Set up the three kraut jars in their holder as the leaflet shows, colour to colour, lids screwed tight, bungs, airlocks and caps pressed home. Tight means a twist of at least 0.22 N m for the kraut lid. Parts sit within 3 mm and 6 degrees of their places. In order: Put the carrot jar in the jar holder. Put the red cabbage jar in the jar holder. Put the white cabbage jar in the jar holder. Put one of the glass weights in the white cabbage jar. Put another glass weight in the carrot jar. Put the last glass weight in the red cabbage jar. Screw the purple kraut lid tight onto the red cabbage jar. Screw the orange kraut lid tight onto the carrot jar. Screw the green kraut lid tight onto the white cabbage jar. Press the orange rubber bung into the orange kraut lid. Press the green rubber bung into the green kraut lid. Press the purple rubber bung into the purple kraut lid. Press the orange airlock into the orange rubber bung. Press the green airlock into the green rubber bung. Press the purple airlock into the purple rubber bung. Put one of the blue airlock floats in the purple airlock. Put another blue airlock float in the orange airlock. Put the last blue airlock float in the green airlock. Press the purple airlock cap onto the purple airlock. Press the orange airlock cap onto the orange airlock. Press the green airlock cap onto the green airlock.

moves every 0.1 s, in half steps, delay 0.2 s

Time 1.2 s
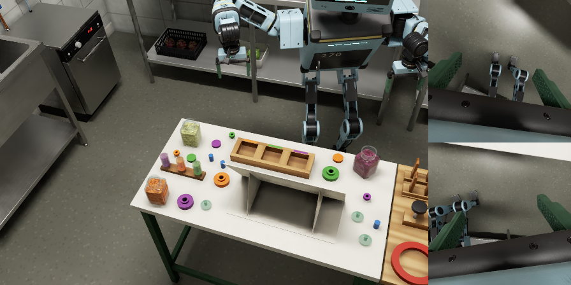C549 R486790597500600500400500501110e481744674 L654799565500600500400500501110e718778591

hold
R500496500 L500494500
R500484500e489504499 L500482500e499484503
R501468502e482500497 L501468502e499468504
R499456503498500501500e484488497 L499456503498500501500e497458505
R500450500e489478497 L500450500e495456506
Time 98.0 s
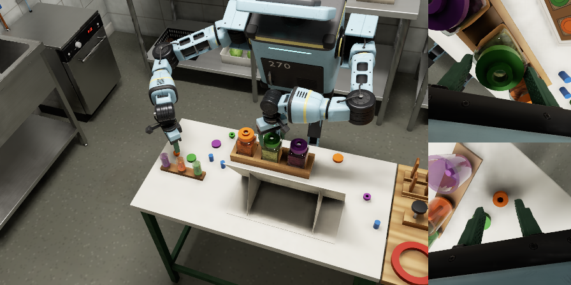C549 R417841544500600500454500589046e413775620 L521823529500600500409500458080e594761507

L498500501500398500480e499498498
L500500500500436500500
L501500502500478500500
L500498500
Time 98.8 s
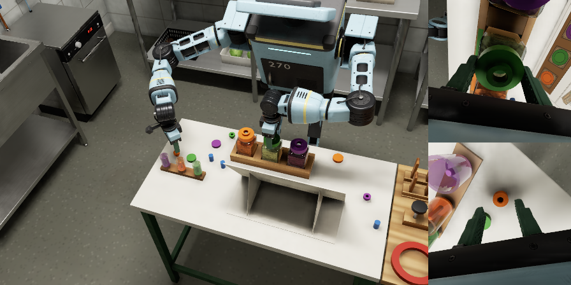C549 R417841544500600500454500589046e413775620 L521823529500600500461500408066e594762506

L500498500500604500500
L500498500500604500500
L500498500500604500500
L500498500500604500500
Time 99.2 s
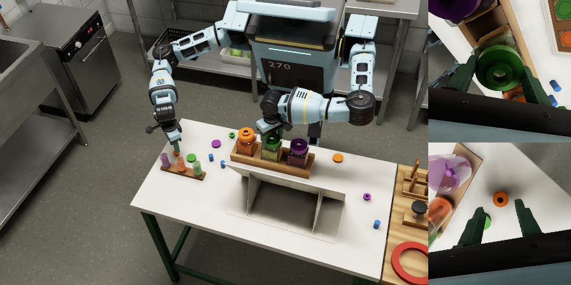C549 R417841544500600500454500589046e413775620 L521823529500600500408500461066e594762506

L500498500500604500500e498490501
L500498500500604500500
L500498500500604500500
L500498500500604500500
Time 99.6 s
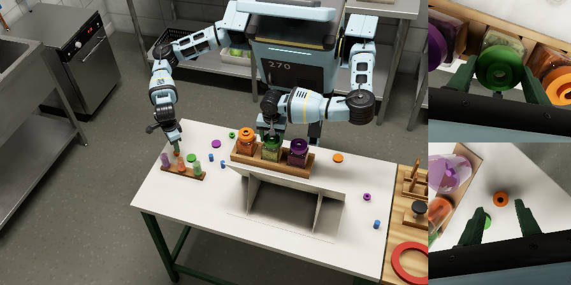C549 R417840544500600500454500589046e413775620 L521824529500600500408500538066e594761506

L500498500500600500500
L501498502500576500500
L501498502500550500500
L502498499500532500500
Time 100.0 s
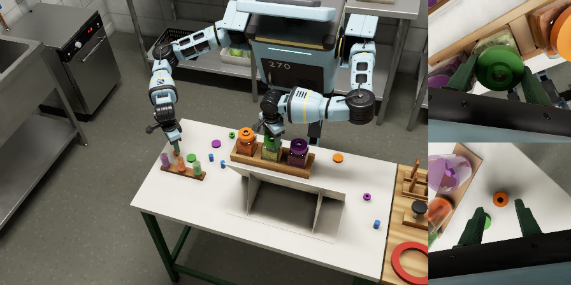C549 R417841544500600500454500589046e413775620 L521824529500600500458500591066e594760507

L500498500500520500500
hold
hold
L500498500500504500514
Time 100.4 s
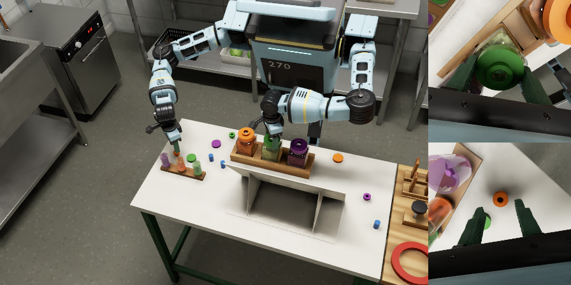C549 R417841544500600500454500589046e413775620 L521824529500600500474500597067e594760506

hold
hold
hold
R500504500 L500496500
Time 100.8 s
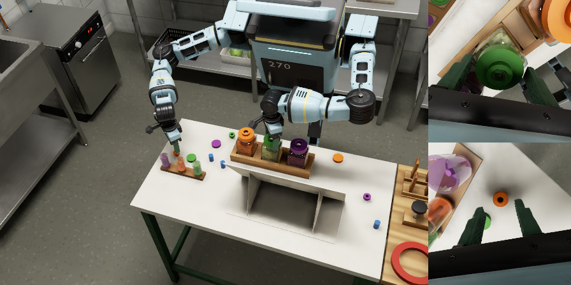C549 R417841544500600500454500589046e413775620 L521823529500600500475500597080e594760506

R501522502 L500468500
R501540504 L502438499e504460499
R500542504 L514426491499492498500e516452498
R501534502499500498471 L531428480500482500491e535458497
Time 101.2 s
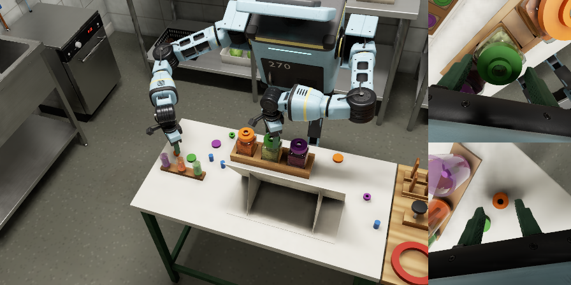C549 R417844545500600500454500589046e413776620 L521818529500600500476500597080e594758506

R502520499 L562448459500476500500
L590472444502470499488
L603494435502466499500
L610512430500464500493
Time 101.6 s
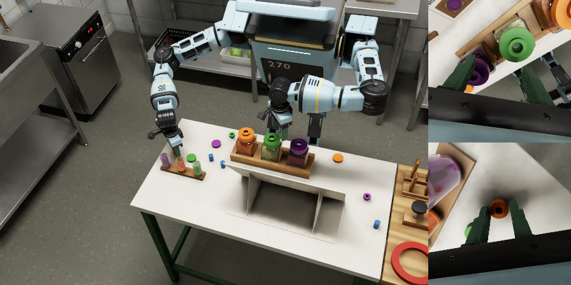C549 R417850545501600500454500589027e414778620 L531805523500600500462500593065e603750506

L610526430499460498500e615512516
R500498500 L608534431499458498494e605514524
R498490501 L605538432500460500500e597518529
R504478500 L605540432500458500495
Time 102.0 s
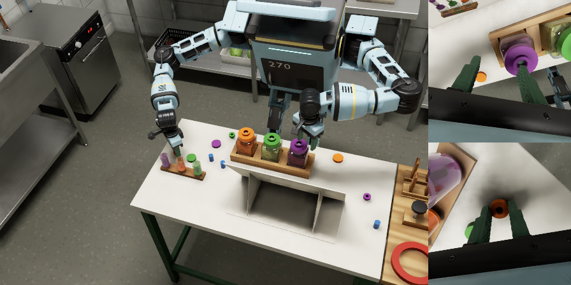C549 R417850545501600500454500589027e414778620 L555808507500600500437500577051e629752507

R533460498 L605544434500458500500
R564440495 L605546434499460498500
R590434494e499482485 L604550437499460498500
R606432492500500500500e502484471 L600554438500462500500
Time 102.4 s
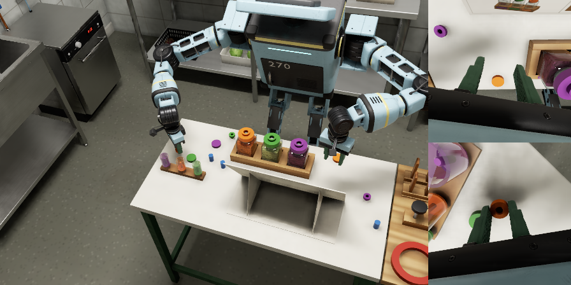C549 R422843545500600500454500589027e413777620 L578818492500600500416500554046e650756514

R612434491e508490459 L595564440500466500500
R615438492e512494448 L586570444499468498500
R617438492e517492438 L562566459497476499500
R617438492 L535556478498484501500
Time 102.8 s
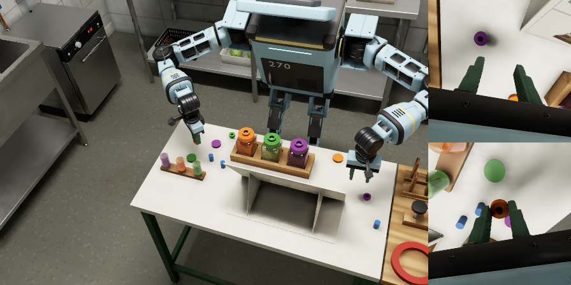C549 R446828543500600499454500589027e414774615 L600831478500600501404500528046e661761521

R614438491 L514530491
R617440492 L502510499
R619444491e547474409
R614454491e548456413
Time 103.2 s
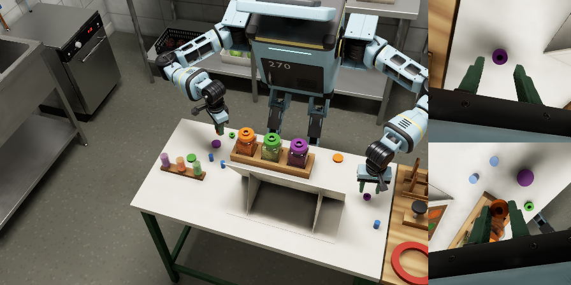C549 R471815541500600500454500589027e419772600 L607841474500600500402500518046e663765523

R588476494e542470437
R559496497
R527502498
R506504500
